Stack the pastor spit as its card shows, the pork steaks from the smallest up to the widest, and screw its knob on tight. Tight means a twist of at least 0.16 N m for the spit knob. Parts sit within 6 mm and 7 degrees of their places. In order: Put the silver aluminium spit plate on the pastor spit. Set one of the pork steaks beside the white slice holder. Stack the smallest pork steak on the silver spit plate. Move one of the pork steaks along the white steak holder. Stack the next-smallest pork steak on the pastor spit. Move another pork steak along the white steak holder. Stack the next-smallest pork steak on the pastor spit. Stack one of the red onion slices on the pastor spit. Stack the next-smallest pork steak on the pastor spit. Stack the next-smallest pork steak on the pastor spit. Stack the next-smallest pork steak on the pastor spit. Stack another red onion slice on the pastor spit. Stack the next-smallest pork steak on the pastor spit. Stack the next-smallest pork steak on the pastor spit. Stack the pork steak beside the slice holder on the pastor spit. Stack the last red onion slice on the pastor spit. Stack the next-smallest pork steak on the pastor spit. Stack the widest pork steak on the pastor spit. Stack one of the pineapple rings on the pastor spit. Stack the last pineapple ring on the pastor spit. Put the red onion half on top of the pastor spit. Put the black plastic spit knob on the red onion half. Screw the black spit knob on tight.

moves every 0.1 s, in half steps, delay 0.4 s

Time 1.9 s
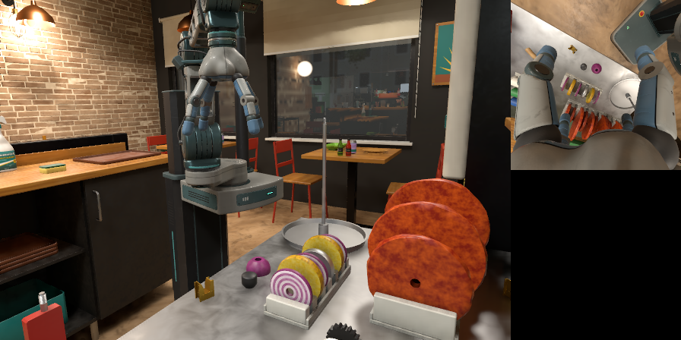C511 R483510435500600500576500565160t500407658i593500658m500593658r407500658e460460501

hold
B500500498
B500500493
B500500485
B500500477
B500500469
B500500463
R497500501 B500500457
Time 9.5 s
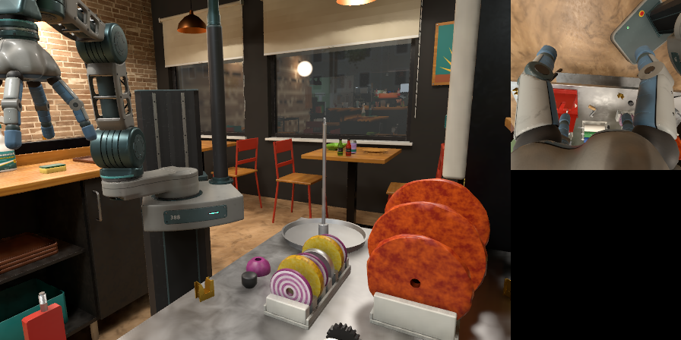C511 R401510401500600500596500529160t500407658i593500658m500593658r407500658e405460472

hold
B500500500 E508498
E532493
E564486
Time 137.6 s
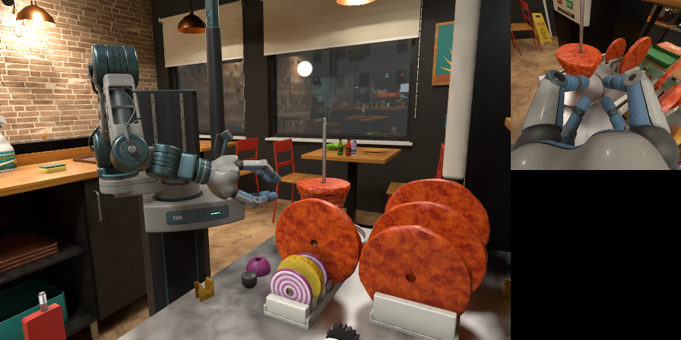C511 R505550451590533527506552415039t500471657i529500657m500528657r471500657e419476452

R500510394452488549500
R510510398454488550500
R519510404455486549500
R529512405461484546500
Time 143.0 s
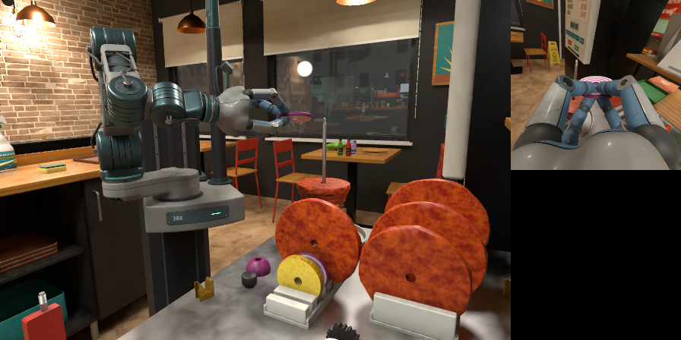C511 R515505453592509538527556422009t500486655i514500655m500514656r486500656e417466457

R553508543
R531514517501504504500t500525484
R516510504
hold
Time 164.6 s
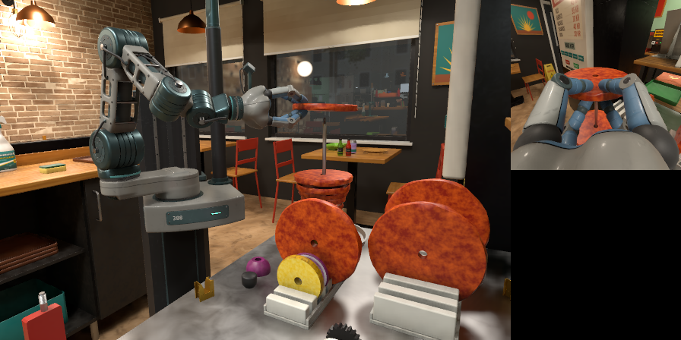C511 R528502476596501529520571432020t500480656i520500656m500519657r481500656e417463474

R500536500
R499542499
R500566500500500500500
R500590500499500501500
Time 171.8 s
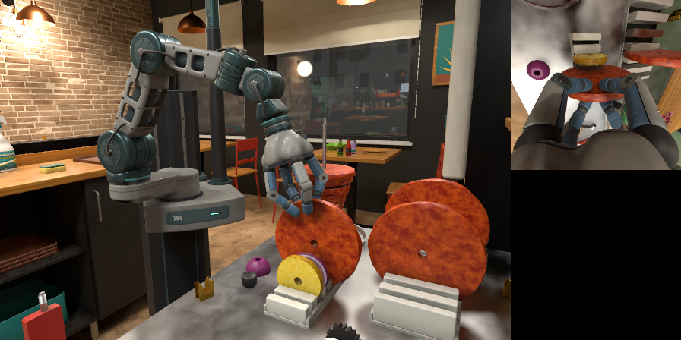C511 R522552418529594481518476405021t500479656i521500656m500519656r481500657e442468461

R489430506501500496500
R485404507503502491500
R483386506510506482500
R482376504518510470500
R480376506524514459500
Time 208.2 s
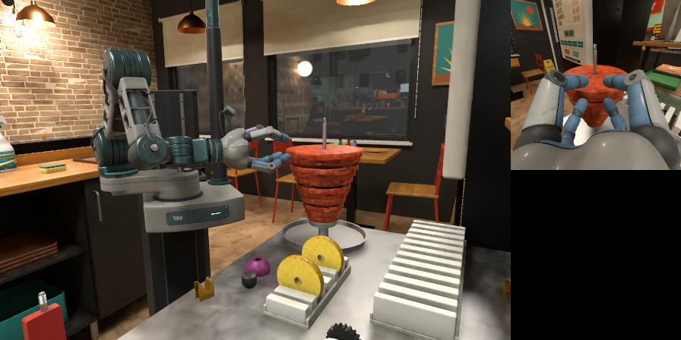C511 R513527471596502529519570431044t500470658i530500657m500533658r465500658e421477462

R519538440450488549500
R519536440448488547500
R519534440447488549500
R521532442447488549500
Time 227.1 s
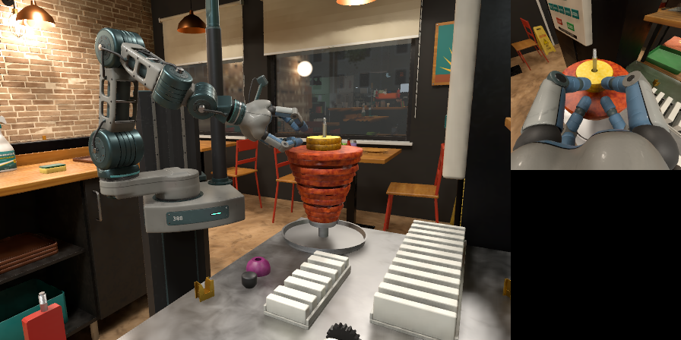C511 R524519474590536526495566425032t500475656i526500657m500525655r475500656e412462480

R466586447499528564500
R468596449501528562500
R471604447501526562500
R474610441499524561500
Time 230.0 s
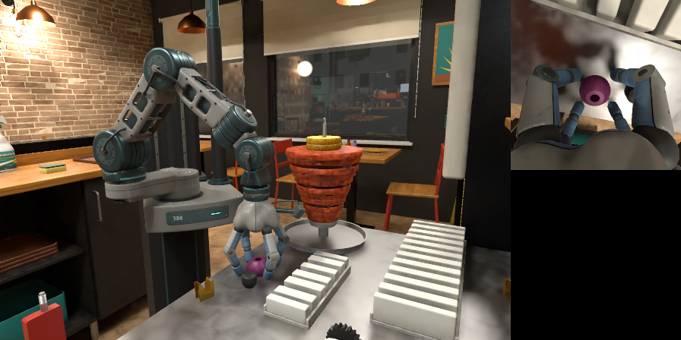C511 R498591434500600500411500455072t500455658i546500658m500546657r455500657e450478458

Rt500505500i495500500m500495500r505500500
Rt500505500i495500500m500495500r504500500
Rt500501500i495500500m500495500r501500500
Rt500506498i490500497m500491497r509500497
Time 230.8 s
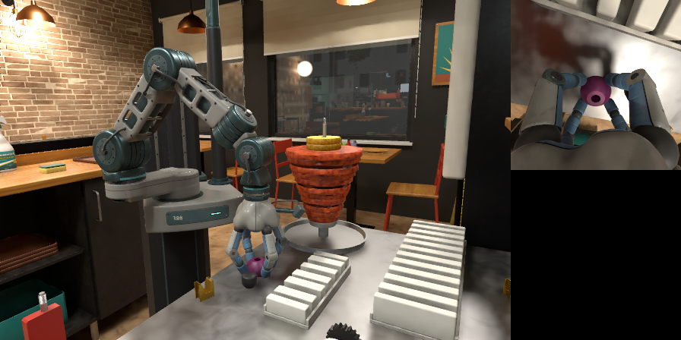C511 R498591434500600500411500455051t500465658i534500658m500535658r463500658e449478458

R500484500m500456472
R500456500
R504424504496500501500t500529485e471474524
R511400511489500506500e475472537
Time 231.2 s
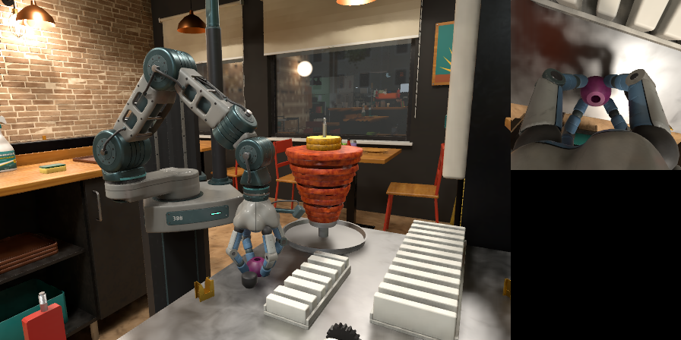C511 R498591434500600500411500455046t500468656i531500657m500533657r466500657e449478458

R523384520485502510500
R538374524482502510500
R550370524484500504500
R557368522490498499500
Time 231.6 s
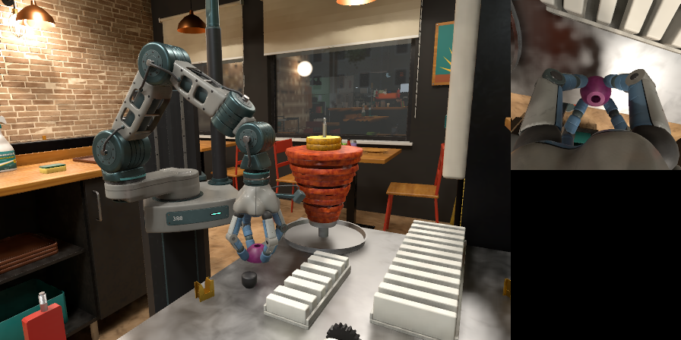C511 R498580434499600498411498455046t500468656i531500657m500533657r466500657e446475460

R564370521497496494500
R570374521504496490500
R574380528510496487500
R574384536514496486500
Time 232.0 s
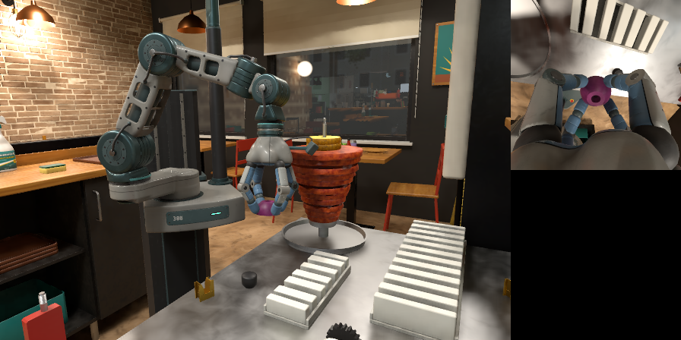C511 R506553439496599486411490456046t500468656i531500657m500533657r467500656e444468467

R568400542513496487500
R556426540510498493500
R546444539507498496500
R540452539508498497500
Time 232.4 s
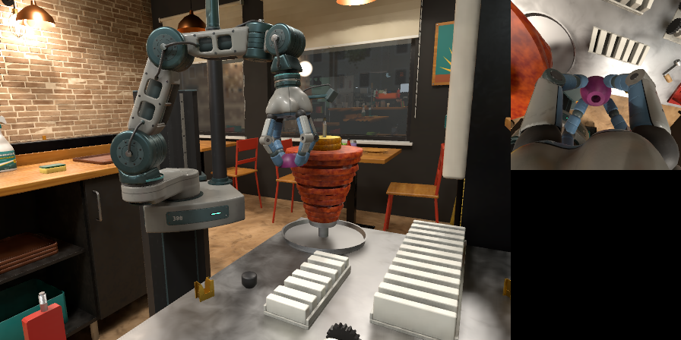C511 R521527444504599491412499453045t500469656i531500657m500533657r467500656e449465467

R536460543507500499500e530488538
R532464548504500501500e527492544
R533468555503500503500e530496541
R529468553501502504500
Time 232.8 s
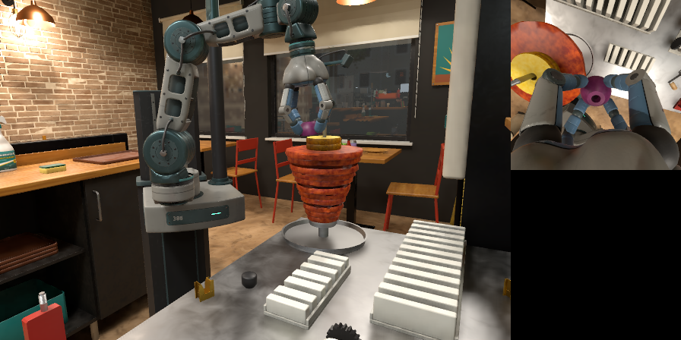C511 R532511452510599499413509452045t500469656i531500657m500533657r467500656e459462467

R535464573500504508500
R541466596499504513500
R535488585497502514500
R519512552497502511500
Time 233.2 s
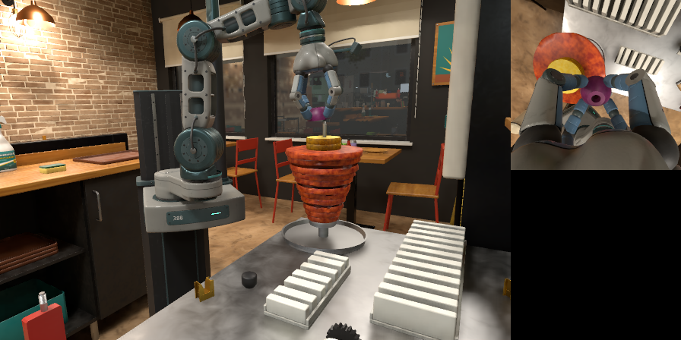C511 R539504463510600502413509452045t500469656i531500657m500533657r467500656e465460475

R504516521
hold
hold
hold
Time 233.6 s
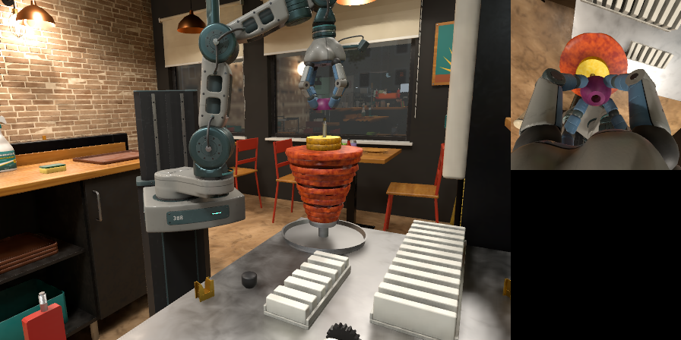C511 R545499479501600500411501454045t500469656i531500657m500533657r467500656e476461482

R501514499
R501528499
R501532499
R500532500
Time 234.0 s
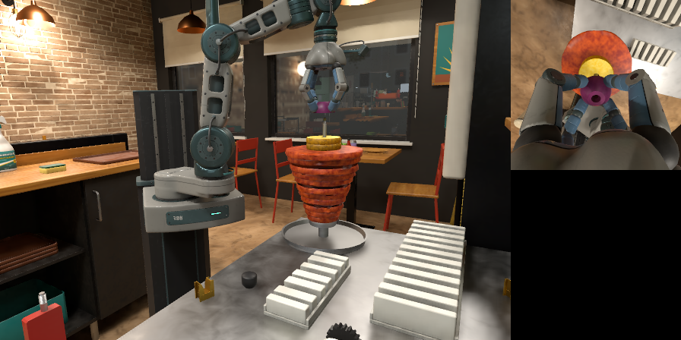C511 R545501481500600500411500455045t500469656i531500657m500533657r467500656e478461483

R499540499
R499546499
R500544500
R500534503
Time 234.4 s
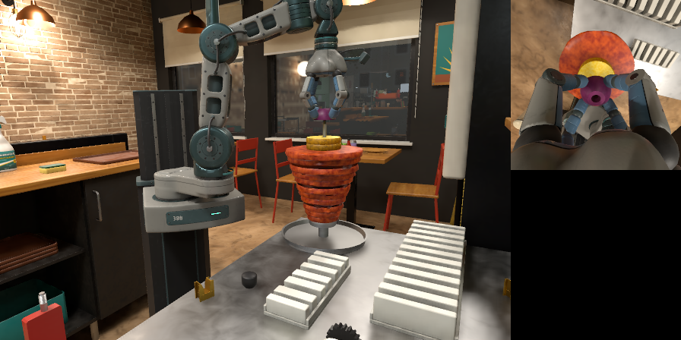C511 R546506481500600500411500455045t500469656i531500657m500533657r467500656e477461483

R499518501
R499506499
hold
hold
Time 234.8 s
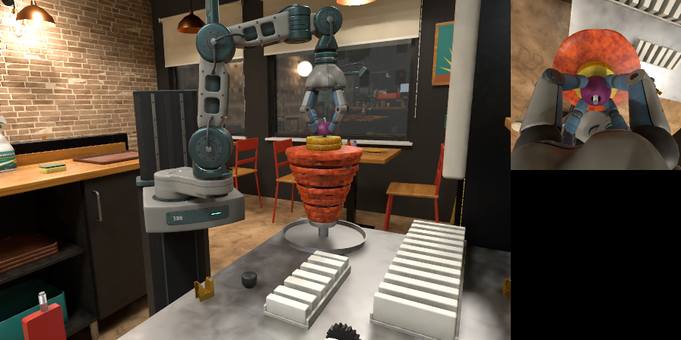C511 R546516481499600500411500455045t500469656i531500657m500533657r467500656e475460482

Rt500521490i465500480m500465481r534500482
Rt500508497i487500495m500487495r513500495
Rt500499500i501500500m500501500r499500500
Rt500497500i503500500m500503500r497500500
Rt500495500i505500500m500505500r495500500
Rt500492500i509500500m500508500r492500500
Rt500493501r494500500
Rm500504500r497500500
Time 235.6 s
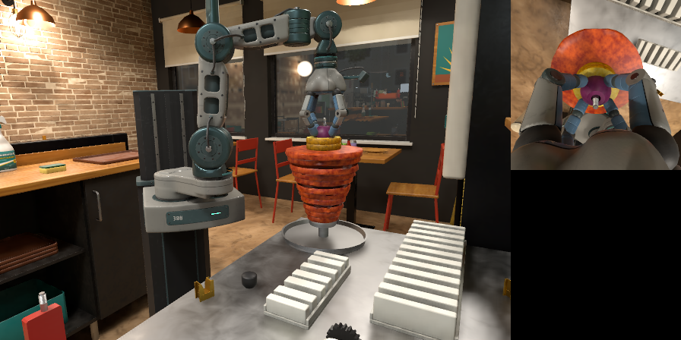C511 R546517481500600500411500455048t500467656i533500657m500534657r466500656e474460482

R500496500i502500500r499500501
R500474500
R499450499
R496430493500500497500
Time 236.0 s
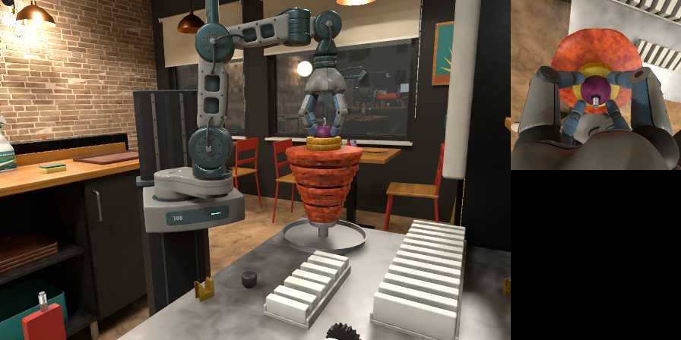C511 R546517481500600500411500455063t500460656i541500657m500541657r459500657e474460482

R488426480499498496500
R467450442496492487500
R445486407494488480500
R432522395494482477500
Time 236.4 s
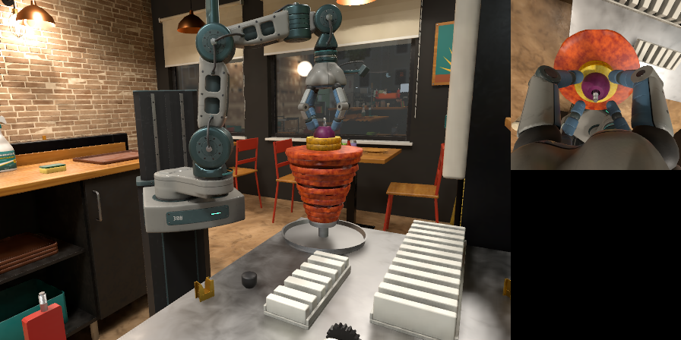C511 R546512481500600500411500455065t500458657i542500657m500542657r458500658e475460482

R433548403493478482500
R437570416493474487500e399504471
R436584423491474492500e415504481
R436594429493472496500
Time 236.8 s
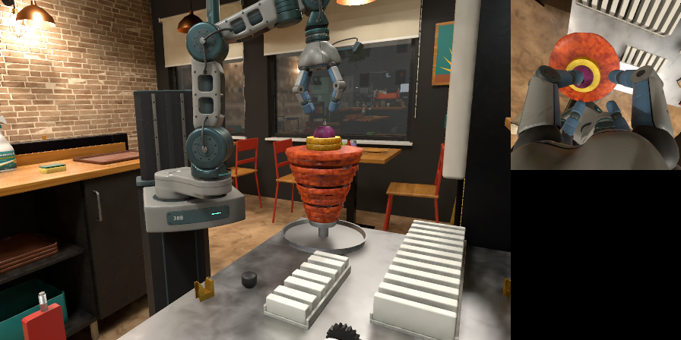C511 R540502470509600498414507450065t500458657i542500657m500542657r458500658e466460480

R440600436492472500500
R441604440493470504500
R441604443494470506500
R441604443496472510500
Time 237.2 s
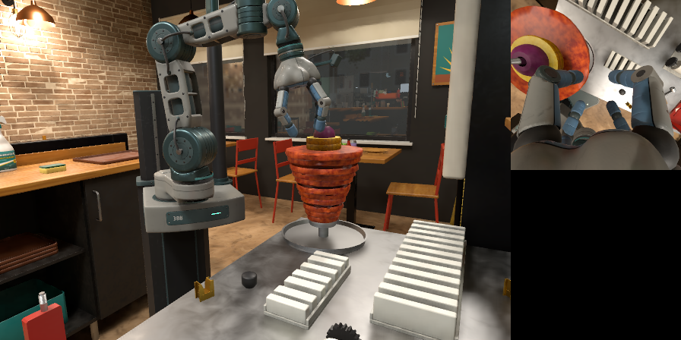C511 R527516451520598496425512435065t500458657i542500657m500542657r458500658e445461474

R441604443497472511500
R440604441497470514500
R437600438499472516500
R439592437502474518500
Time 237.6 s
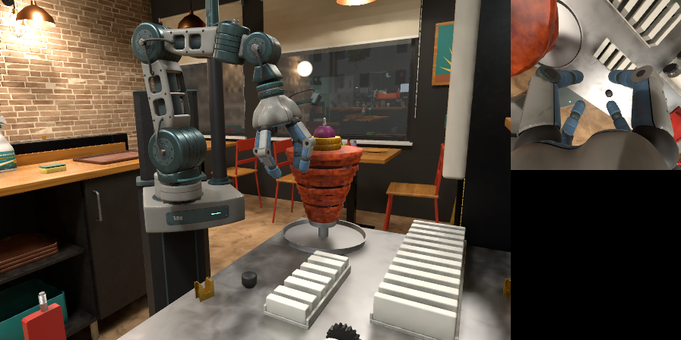C511 R514537438519598495441508420065t500458657i542500657m500542657r458500658e439461473

R443584438503478520500
R461570457502486513500
R481552479500494506500
R496528493
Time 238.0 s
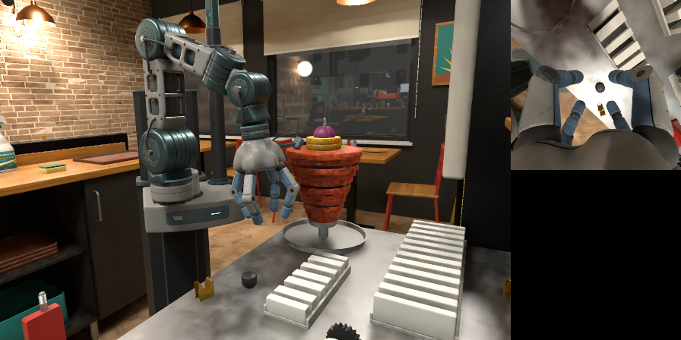C511 R502559426510599497459502409065t500458657i542500657m500542657r458500658e444460466

R500510497499500501500
hold
hold
R500520503t500504500i496500500m500496500r505500500
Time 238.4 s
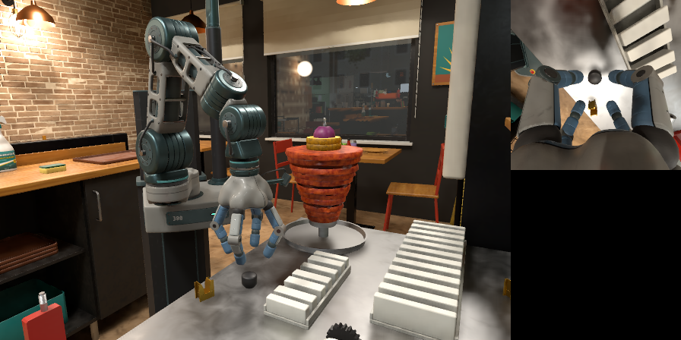C511 R493574417501600500469501405065t500458657i542500657m500542657r458500658e453463455

R500542506i495500500
R499556504
R500554500t500503499i495500499m500495499r506500498
R500546500t500511497i483500495m500483495r518500494
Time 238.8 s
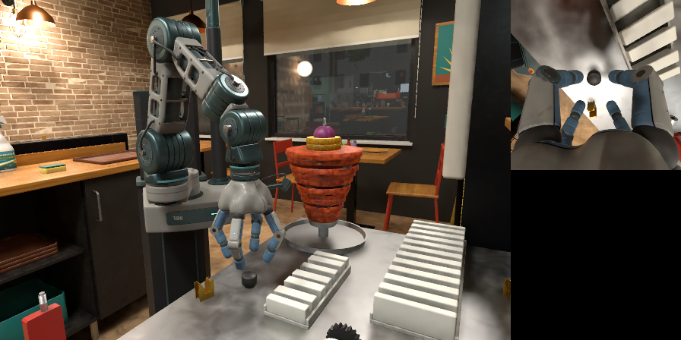C511 R493575416500600500469500405065t500458657i542500657m500542657r458500658e453463454

R500536503t500503500i495500499m500496500r505500499
R499520501t500497502i504500502m500504502r495500502
Rt500494502i509500503
hold
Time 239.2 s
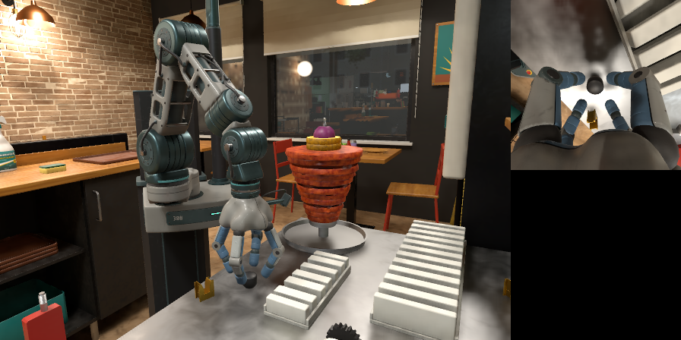C511 R493586417500600500469500405057t500462657i537500657m500538657r463500657e459465449

hold
hold
Rt500505500i495500500m500495500r505500500
hold
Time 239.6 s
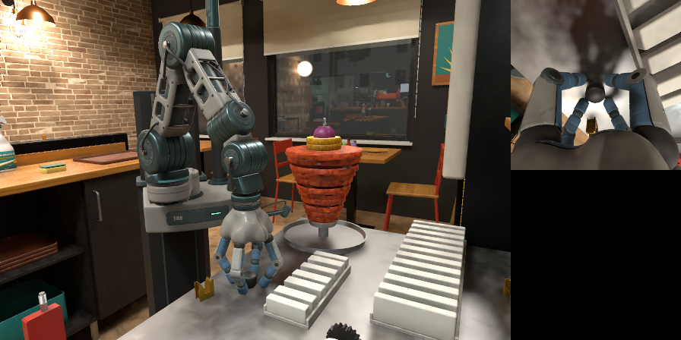C511 R493591417500600500469500405053t500464657i535500657m500536657r466500657e462467447

Rt500505500i494500500m500495500r505500500
Rt500505500i495500500m500495500r505500500
Rt500505500i495500500m500495500r505500500
Rt500505500i495500500m500495500r505500500
Rt500505500i495500500m500495500r505500500
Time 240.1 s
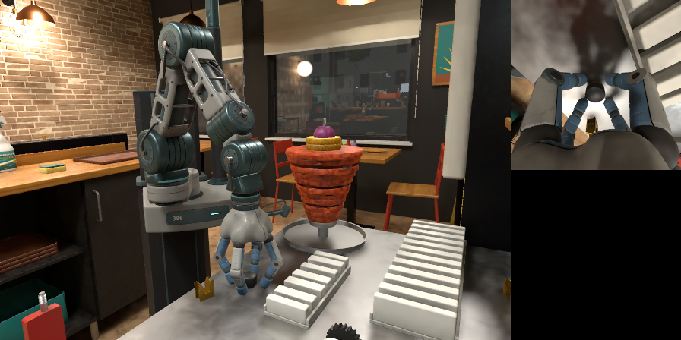C511 R493590417500600500469500405049t500466657i534500658m500534658r466500658e462467447

Rt500505500i495500500m500495500r505500500
Rt500503500i497500500m500495500r505500500
Rt500501500m500499500r501500500
Rt500512494i481500491m500482491r518500491
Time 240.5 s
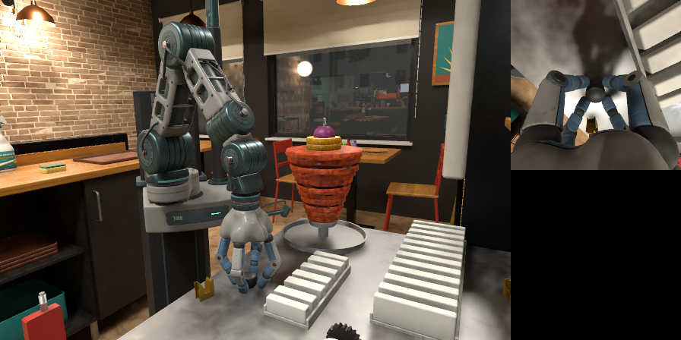C511 R493590417500600500469500405037t500472657i528500658m500529658r472500658e462467447

Rt500523487i465500479m500467479r533500479
Rt500527484i460500473m500461473r539500473
Rm500462475r538500475
Rt500524486i462500474r537500475
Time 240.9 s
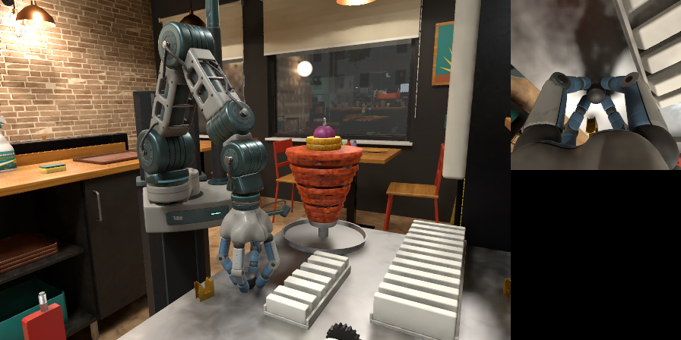C511 R493590417500600500469500405031t500475658i526500658m500525658r475500658e462467447

hold
R500484500
R500456500
R507430504501494501500
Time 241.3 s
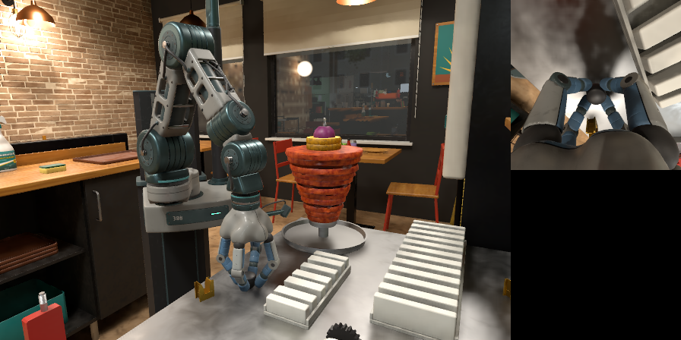C511 R493590417500600500469500405026t500478656i523500657m500523657r478500656e462467447

R520414514503482503500t500525485i460500472m500461473r539500473
R533412524507464504500t500528483i457500468m500458469r542500469
R543414531507446504500
R544424532509434503500
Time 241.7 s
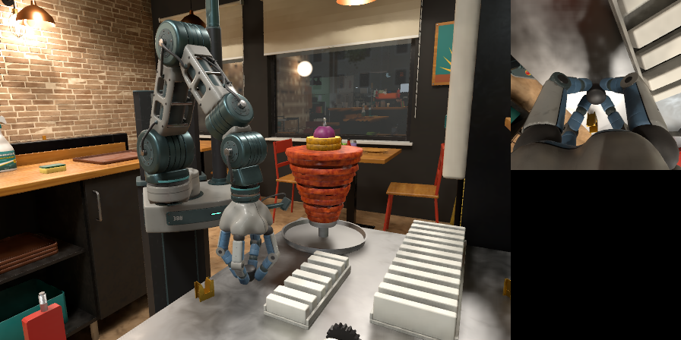C511 R493584417500600500470500405026t500478656i523500657m500523657r478500656e459466449

R543432531507430501500e494498511
R538436529507430499500
R533440527506430497500
R531444525504430496500
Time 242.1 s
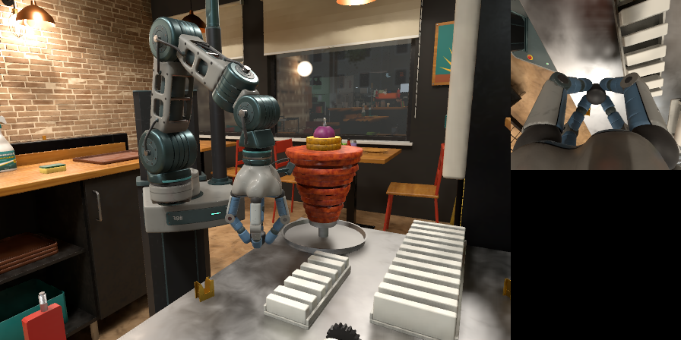C511 R500566422498600503498503400026t500478656i523500657m500523657r478500656e454462457

R529446525503430494500
R526448525501430496500
R524450524501430496500
R526452522501432496500
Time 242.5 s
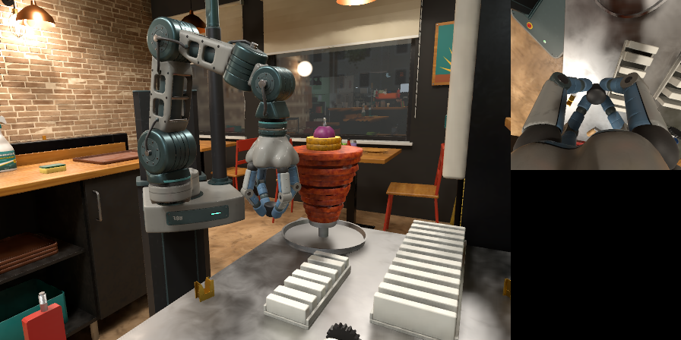C511 R507553428497600505547506412026t500478656i523500657m500523657r478500656e453461460

R523454522500432494500
R521454524500432494500
R521454524499432493500
R520456522499432493500
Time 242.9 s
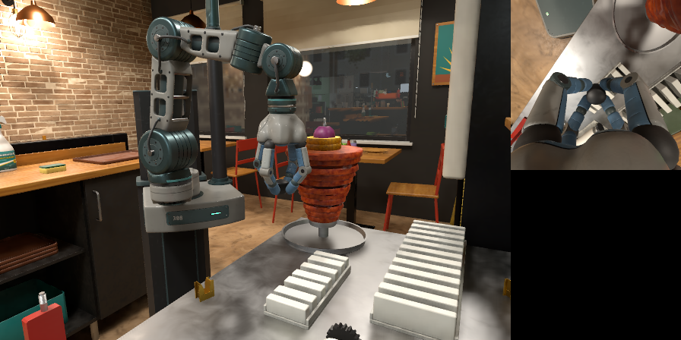C511 R513542433498600505584504447026t500478656i523500657m500523656r478500656e452461462

R519458524497432494500
R519460524496432496500
R520460525496432496500
R520460525497432497500
